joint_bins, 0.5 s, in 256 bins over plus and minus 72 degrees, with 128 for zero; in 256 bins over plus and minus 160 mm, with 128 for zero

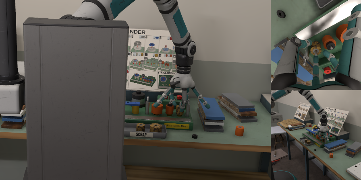R joints 47 54 88 0 39 -46, 462 -432 45, 0 0 -100, 100 -2 0, 47, tips 0 -32 147, 113 -37 129, 18 25 147, -18 25 147, -111 -36 131. Torso joints 830. Base. Camera -1178 -19 646, 94 -12 -31, -11 -99 5

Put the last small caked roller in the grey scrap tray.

128 127 129 128 127 129 27 128 137 128 128 128 128 123 121 129 133 121 129 128 128 128 128 128 128 128
